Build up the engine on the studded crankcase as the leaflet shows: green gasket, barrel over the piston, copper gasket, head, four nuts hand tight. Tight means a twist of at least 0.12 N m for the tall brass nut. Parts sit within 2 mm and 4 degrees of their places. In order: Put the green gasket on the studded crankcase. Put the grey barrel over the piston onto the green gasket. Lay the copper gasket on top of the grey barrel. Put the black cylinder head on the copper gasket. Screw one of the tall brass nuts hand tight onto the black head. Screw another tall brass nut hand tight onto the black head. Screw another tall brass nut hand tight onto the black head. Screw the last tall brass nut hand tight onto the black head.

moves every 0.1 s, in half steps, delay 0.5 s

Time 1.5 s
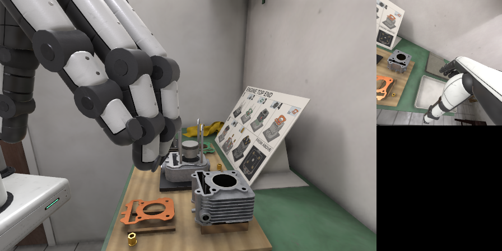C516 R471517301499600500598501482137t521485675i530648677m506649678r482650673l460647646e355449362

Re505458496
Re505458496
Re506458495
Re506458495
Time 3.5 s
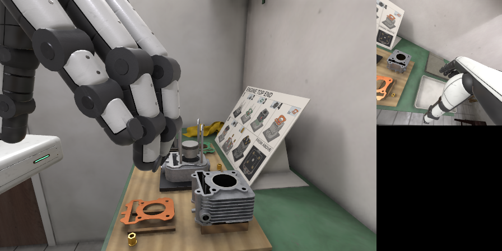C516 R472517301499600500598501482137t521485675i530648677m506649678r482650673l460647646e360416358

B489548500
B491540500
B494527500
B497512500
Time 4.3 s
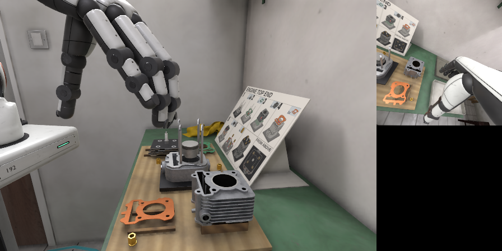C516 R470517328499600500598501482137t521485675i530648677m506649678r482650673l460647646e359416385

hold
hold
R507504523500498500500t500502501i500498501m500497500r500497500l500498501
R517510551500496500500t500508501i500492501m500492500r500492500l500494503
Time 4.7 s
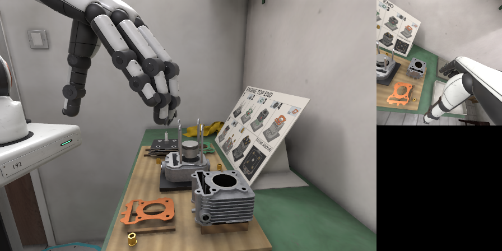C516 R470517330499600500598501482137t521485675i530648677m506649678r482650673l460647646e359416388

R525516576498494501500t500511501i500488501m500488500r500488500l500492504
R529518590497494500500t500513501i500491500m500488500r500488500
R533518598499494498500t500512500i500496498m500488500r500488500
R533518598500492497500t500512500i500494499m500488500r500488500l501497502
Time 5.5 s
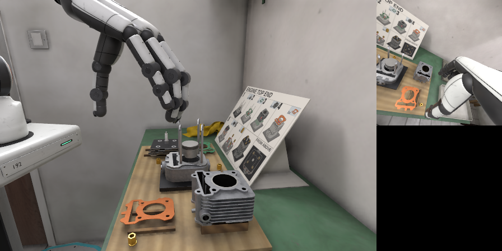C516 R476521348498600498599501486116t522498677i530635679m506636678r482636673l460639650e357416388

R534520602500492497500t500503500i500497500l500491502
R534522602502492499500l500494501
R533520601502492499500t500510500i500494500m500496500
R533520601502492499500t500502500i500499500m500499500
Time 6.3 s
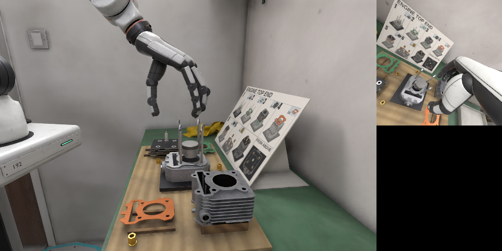C516 R490530389499600496600501496087t522512677i530620678m506620678r482620673l461624655e366416385

R532520596500494497500
R533520598500494497500
R532522596502492499500
R532528594502492499500
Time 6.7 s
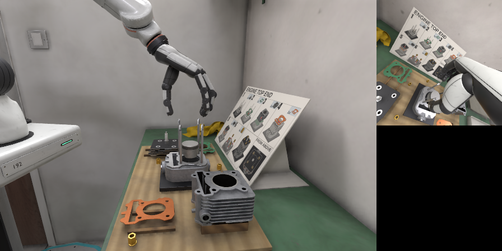C516 R497535411499600495600501502084t522514677i530619678m506619678r482620673l461624655e378417388

R525548576500492497500
R519570557502492496500
R510590531503492497500
R504594507502492499500
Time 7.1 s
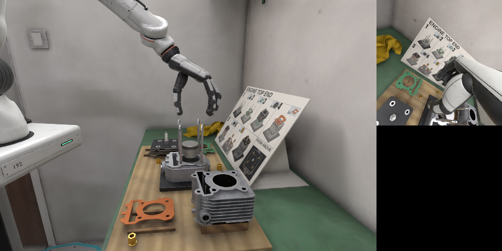C516 R505539433499600494600501507085t521513677i530619678m506620678r482620673l461624655e390421396

R499584496
R498562494500498497500
R499532496500498497500
R499510496
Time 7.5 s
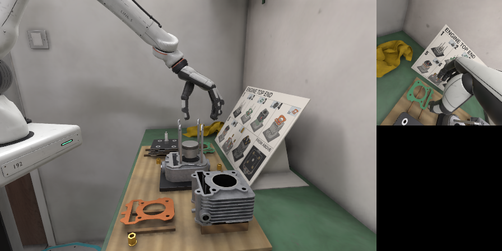C516 R511550450500600493599501513085t521513677i530620678m506620678r482620673l461624655e402428405

R499496496502500499500
hold
hold
hold
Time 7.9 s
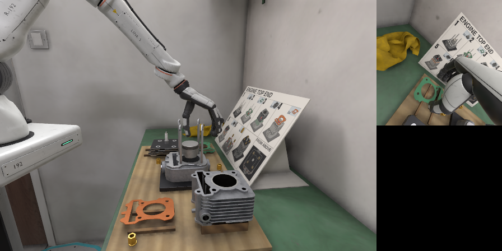C516 R511568452501600492599501517085t521513677i530620678m506620678r482620673l461624655e411434410

hold
R499498496
R499496496
R497496497
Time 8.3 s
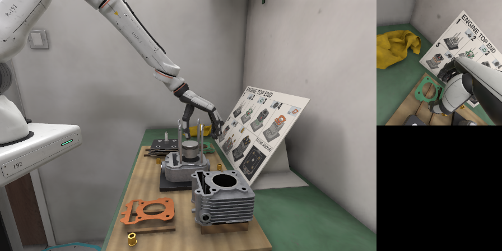C516 R511570452501600493598500518085t521513677i530620678m506620678r482620673l461624655e411435410

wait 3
R497514497503498500500
R499530496506496500500
R498536494506498500500
R499526498504498502500
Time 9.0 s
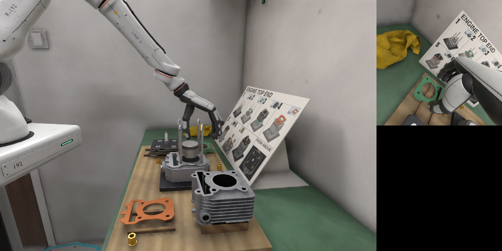C516 R511570451501600493598500518085t521513677i530620678m506620678r482620673l461624655e411435410

R497520500
R499514498
hold
R497500500
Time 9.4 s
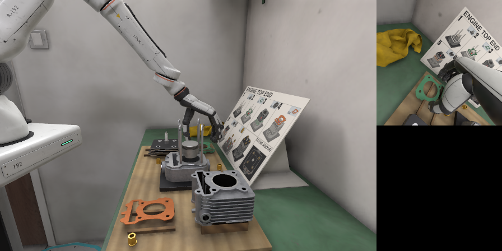C516 R511574451501600495598500519085t521513677i530620678m506620678r482620673l461624655e413436410

hold
hold
Rt501510500i500494500m500495500
Rt501511500i501494500m499497501
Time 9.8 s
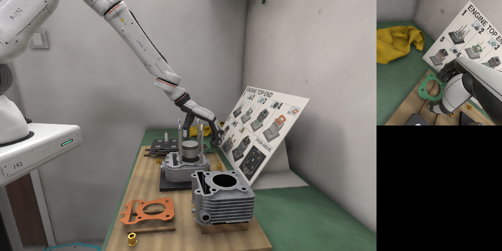C516 R511579451500600497598501520085t521513677i530620678m506620678r482620673l461624655e416438411

Rt501511500i501494500m499497501
Rt501511500i500495500m499497501
Rt501511500i500495500m500496501
Rt501511500i500495500m500496500
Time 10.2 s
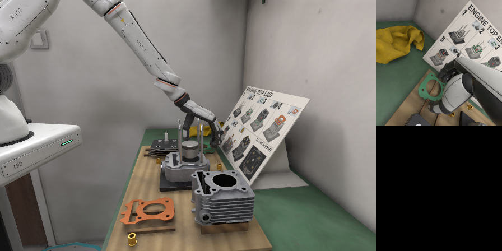C516 R511579451500600497598501520085t522514677i530619678m506620678r482620673l461624655e416438411

R497498497t501511499i500495500m500495500
Rt501511499i500494499
Rt501511499
hold
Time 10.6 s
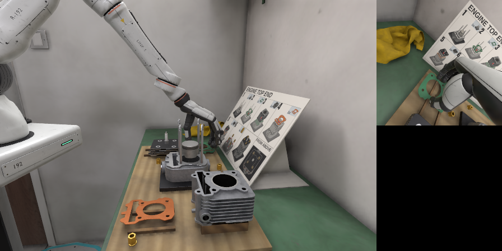C516 R511579451500600497598501520064t523528677i530612678m505615679r482620673l461624655e416438411

hold
hold
R499496498
R499494498
R499492498
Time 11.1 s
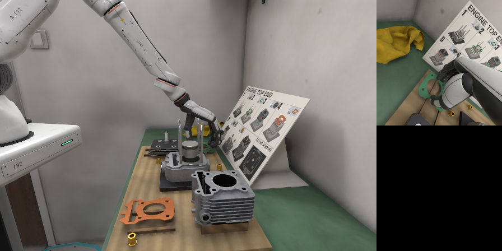C516 R511579451500600497598501520060t524531678i530611678m505614680r482620673l461624655e416438411

R499490498
R499488498
R499488498
R499488498
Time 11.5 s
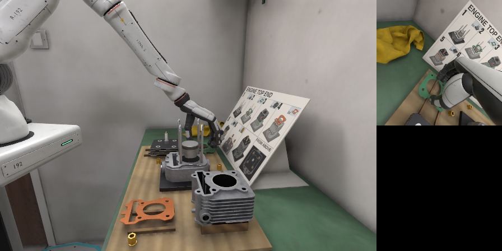C516 R511579451500600496598501520060t524531678i530610678m505614680r482620673l461624655e416438411

R499486498
R497480500
R497476500
R497474500
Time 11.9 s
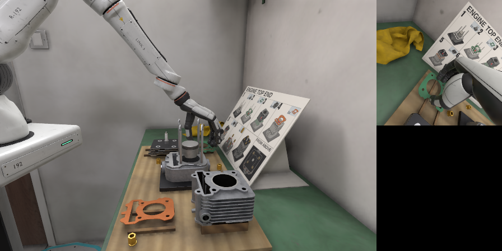C516 R511577451500600497598501520060t524531678i530610678m505614680r482620673l461624655e415438410

R499474498
R497482497
hold
hold
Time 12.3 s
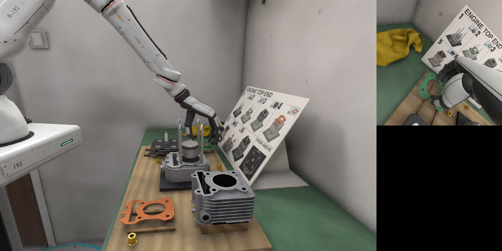C516 R511574451500600497598501520060t524531678i530610678m505614680r482620673l461624655e413436409

hold
R499472498502512499500
R500442500502522499500
R498414501499530498500
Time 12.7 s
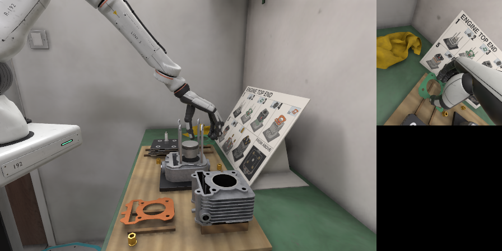C516 R511570451500600497598501520060t524531678i530610678m505614680r482620673l461624655e411434408

R497402500498538501500
R496394495498542501500
R492396488498546501500
R488408461498552501500
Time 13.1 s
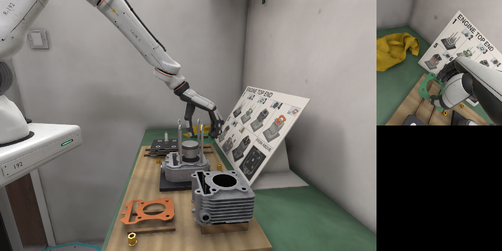C516 R511564451500600498599500512060t524531678i530610678m505614680r482620673l461624655e408432408

R479430432498556504500
R475452408498558504500
R472472398497554503500
R471482394497554503500
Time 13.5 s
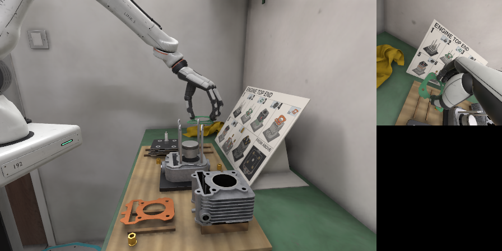C516 R511542450500600498598500480060t524531678i530610678m505614680r482620673l461624655e400427407

R471482394497554503500
R471480391497554503500
R471482394497552503500
R472486395498554504500
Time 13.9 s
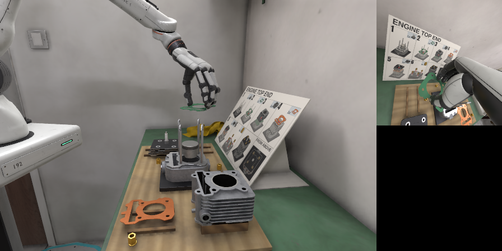C516 R507532435498600498584501446060t524531678i530610678m505614680r482620673l461624655e396425404

R474498404498554504500
R484522438497544503500
R492544472497530503500
R496534493496516501500
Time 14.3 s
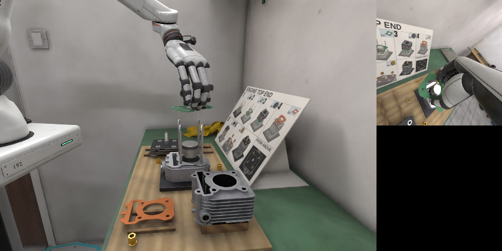C516 R501528413497600499556501417060t524531678i530610678m505614680r482620673l461624655e393423399

R497512497
hold
hold
hold
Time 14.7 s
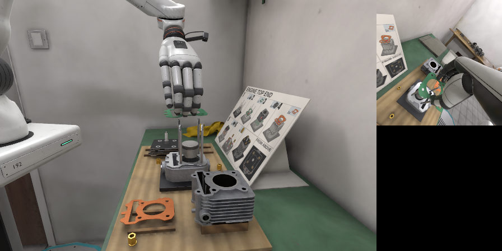C516 R497530397496600501524502403060t524531678i530610678m505614680r482620673l461624655e395423396

hold
R496500498
hold
R497498500
hold
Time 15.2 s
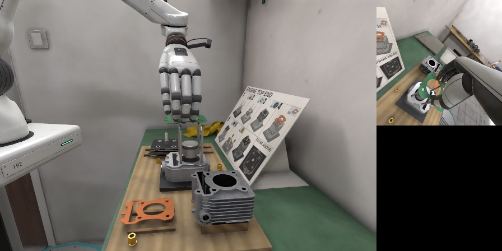C516 R497533396496600500519500402060t524531678i530610678m505614680r482620673l461624655e399425397

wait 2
R500504500501500502500
R501510502
R500512500
R499516498
R497534497
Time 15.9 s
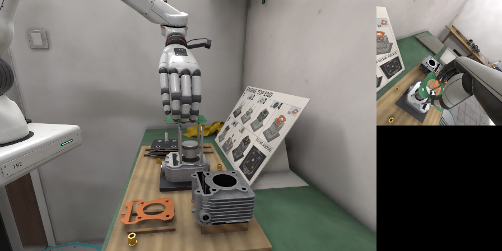C516 R497533396496600500519500402060t524531678i530610678m505614680r482620673l461624655e399425397

R496554498502500499500
R497566500
R496568498500500497500
R496572498500500497500
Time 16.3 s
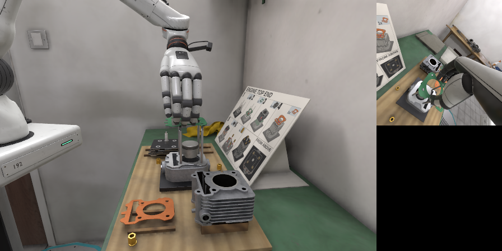C516 R497536397495600500520501402060t524531678i530610678m505614680r482620673l461624655e401426398

R497566500
R497552500500502497500m500497499
R496538498i500497500
R497522500
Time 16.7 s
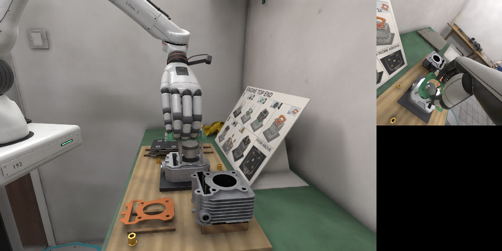C516 R497550397495600500520501402060t524531678i530610678m505614680r482620673l461624655e406429400

R499512498m500496500
R497506497
hold
hold
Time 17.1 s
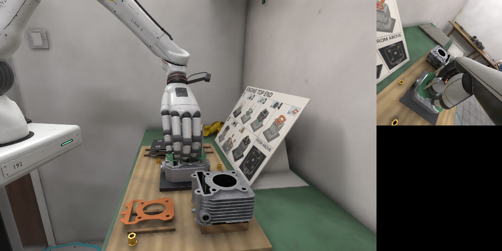C516 R497562397497600500519501402060t523531678i530611678m505614680r482620673l461624655e412432402

Rt501507499i500497500m500497500
Rt500502500i500499500m500499500
Rt500499500i500501500m500501500r500501500l500501500
Rt500498500i500502500m500502500r500502500l500502500
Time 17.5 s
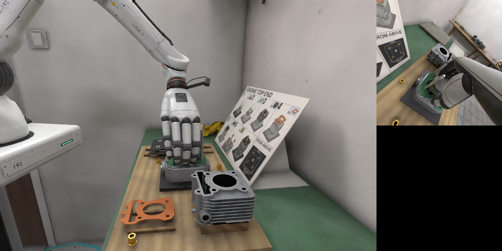C516 R497564397497600500519501402060t523532678i530611678m505614680r482620673l461624655e412433402

Rt500498500i500503500m500503500r500503500l500503500
Rt500497500i500503500m500504500r500503500
Rt500493500i500506500m500506500r500506500l500504499
Rt499485499i500510500m500511498r500510500l500508497
Rt499484499i500511500m500513498r500511500l500509496
Rt499489499i500506500m500508498r500506500l500505498
Rt499495499i499500499m500499499r500501500l500502499
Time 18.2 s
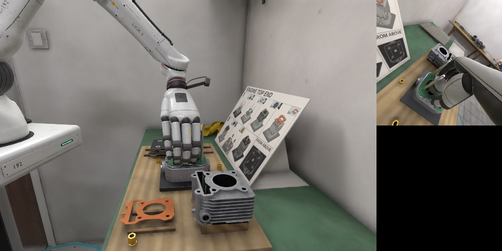C516 R497564397497600500519501402063t523530678i530613678m505615680r482622673l460626655e412433402

Ri499497500m500494500r500497500l500501500
Ri500496500m500493500r500496500l500498501
Rm500494500r500495500l500497501
Rr500495500l500496501
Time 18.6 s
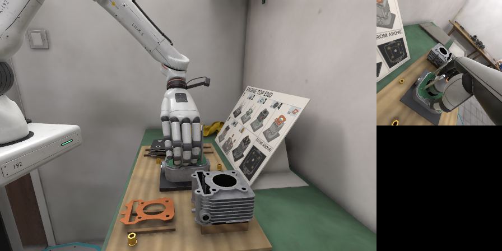C516 R497564397497600500519501402086t522517678i530623678m505626679r482632673l461633653e412433402

R499494498t500496500i500504500m500503500r500501500l500501500
R499472498t500490500i500510500m500510500r500508500l500507497
R499444498t500485500i500515500m500515500r500514500l499512495
R499416498502502499500t500483500i500513500m500517500r500517500l499513494
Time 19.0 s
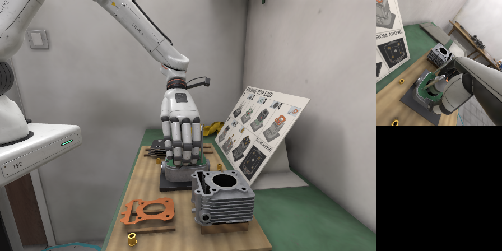C516 R497564397497600500519501402089t522512677i530621678m505623678r482631673l461633653e412433402

R499402496t500485500i499509501m500514500r500513500l499510495
R506402476500502500500i500506500r500506500l500504498
R517412455500504500500i500506500r500500499
R530436427500504500500r500497500l501498501
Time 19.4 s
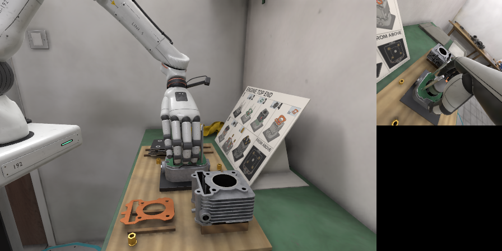C516 R497561397497600500519501402100t522506677i530627678m505628678r482633673l461635652e410431401

R538460408500504500500l500498501
R541474400499504498500l500498501
R543476399
R541478400497504500500
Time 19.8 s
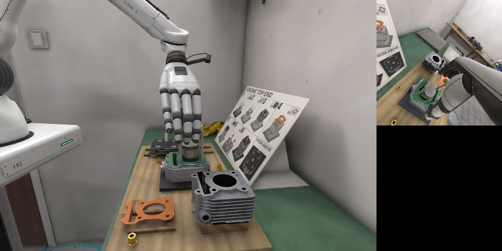C516 R498543395498600501518501402132t521489676i530640679m505643678r482648673l460646646e403427398

R542484401
R539512410497504497500
R529544426497504497500
R515574456497504497500
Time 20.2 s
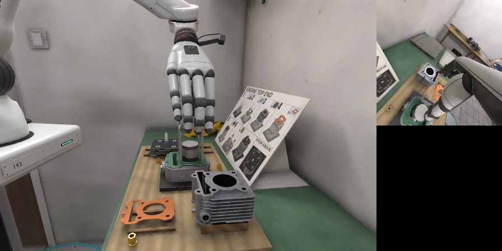C516 R507532375498600501514502401134t521488676i530643679m505644678r482645673l460644648e404427391

R504592483497504497500
R497588500
R497568503497502497500
R497536503
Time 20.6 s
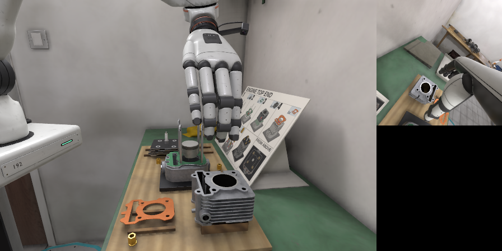C516 R516532355498600501512501401134t521488676i530643679m505644678r482645673l460644648e413431385

hold
R497498500
hold
R497502500
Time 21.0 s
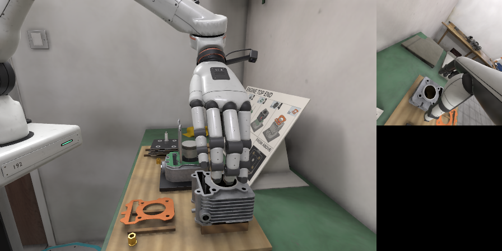C516 R517549351498600501510501400134t521488676i530643679m505644678r482645673l460644648e418435384

R497518500
R497536500
R499544498
R499542498
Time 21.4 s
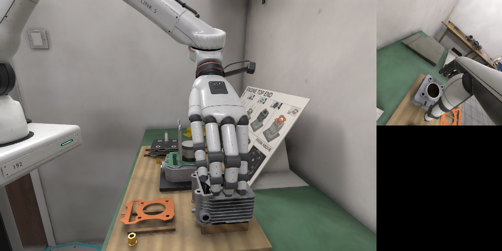C516 R517553351499600500509500400134t521488676i530643679m505644678r482645673l460644648e420437385

R497536500
R497526500
R497514500
hold
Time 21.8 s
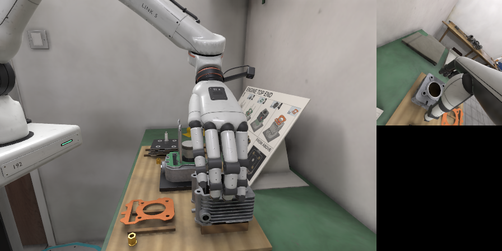C516 R517557351499600500509500400134t521488676i530643679m505644678r482645673l460644648e422438385

hold
hold
R499498498
hold
